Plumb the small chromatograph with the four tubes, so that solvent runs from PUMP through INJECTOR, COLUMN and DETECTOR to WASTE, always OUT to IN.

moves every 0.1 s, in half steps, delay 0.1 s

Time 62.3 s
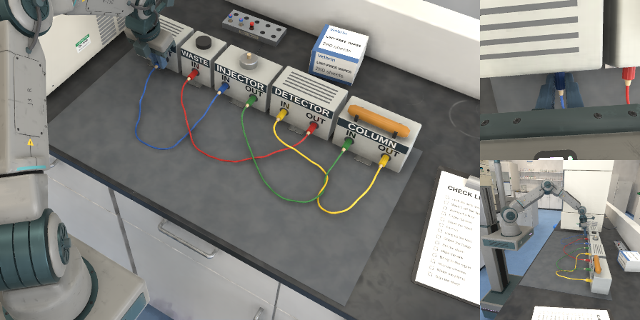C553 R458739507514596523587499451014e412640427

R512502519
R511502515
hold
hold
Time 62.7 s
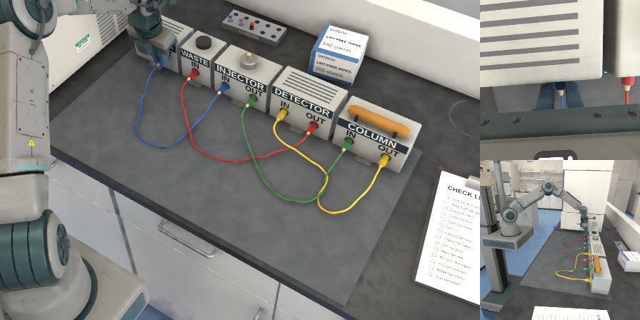C553 R458739508513597522587499450014e413641428

R503502503
R501502497
hold
hold
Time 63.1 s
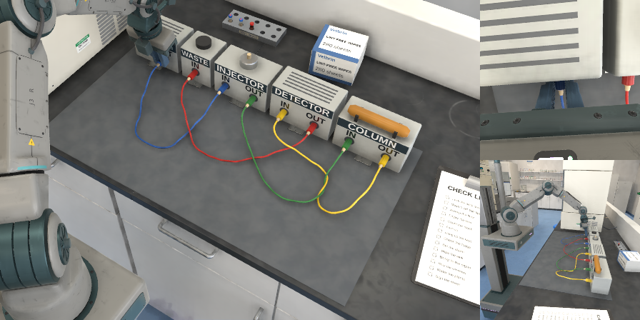C553 R458739508514596523587500451014e413640428

R503500497500502500515
hold
R501500497
R497500499
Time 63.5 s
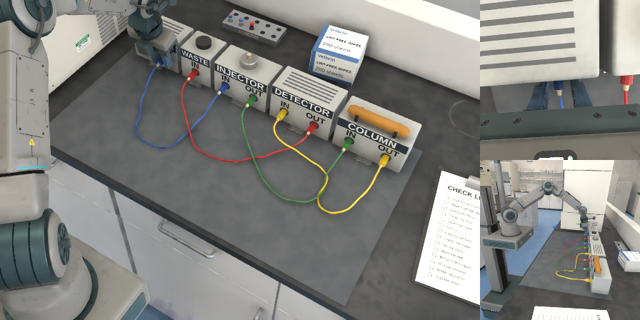C553 R459739508514596523587500450029e413640428

hold
R498500501
hold
hold
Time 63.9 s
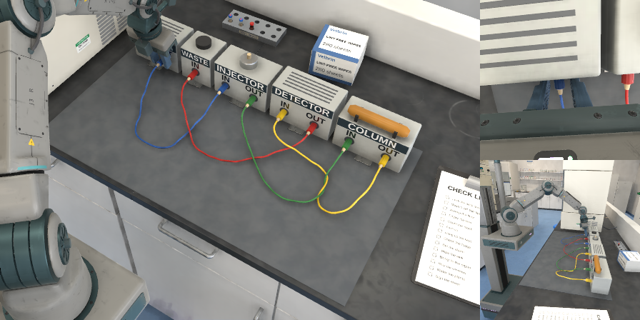C553 R458739508514596523587500450029e412640428

hold
R497478493
R490454482500498500511
R481432467
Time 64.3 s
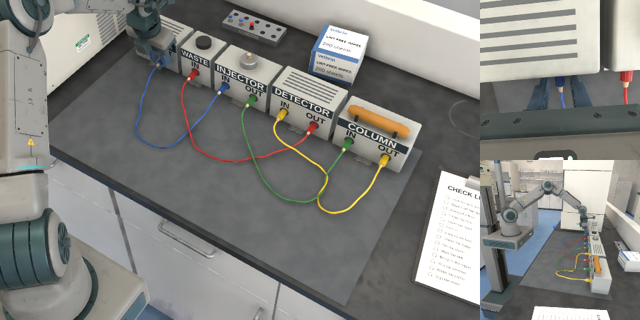C553 R457735506514596523587500450039e412637425

R475428452498500501514
R467430442
R464438437500500500507
R470450445
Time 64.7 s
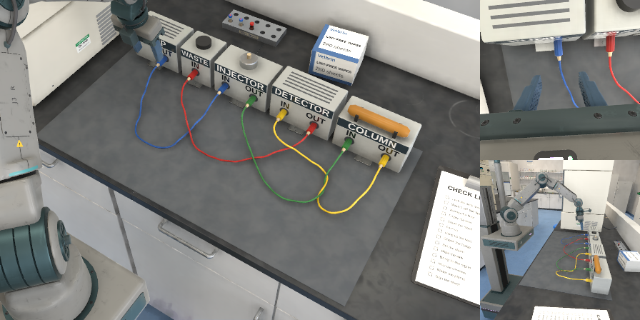C553 R451720495514596523587500451060e407623413

R476462458
R487480479
R495494493
hold
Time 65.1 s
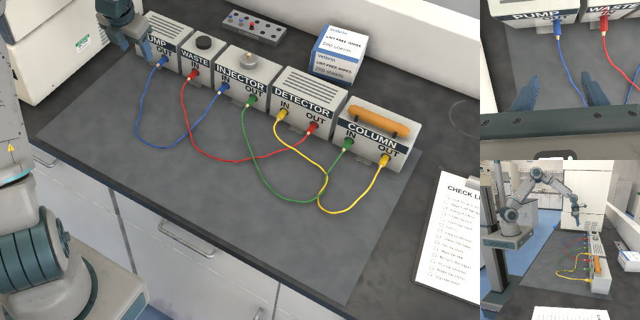C553 R448715489514596523587500451060e405617407

hold
hold
hold
hold
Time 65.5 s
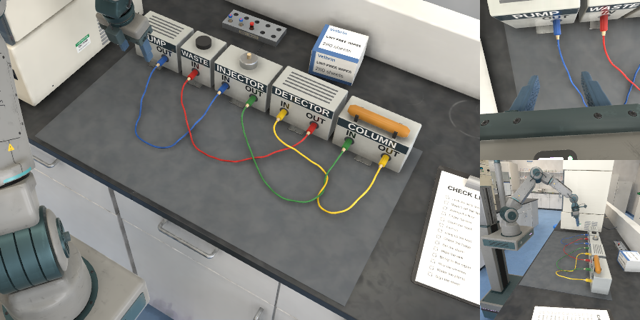C553 R448715489514596523587500451060e405617407

hold
hold
hold
hold
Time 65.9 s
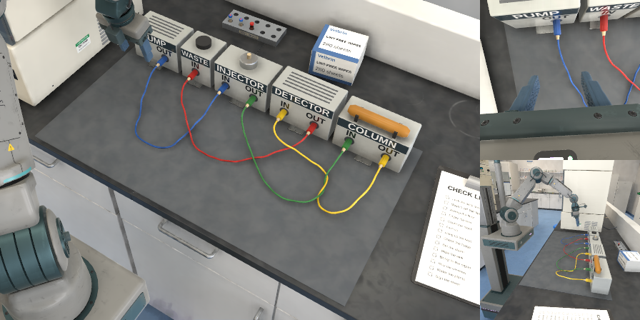C553 R448715489514596523587500451060e405618407

done
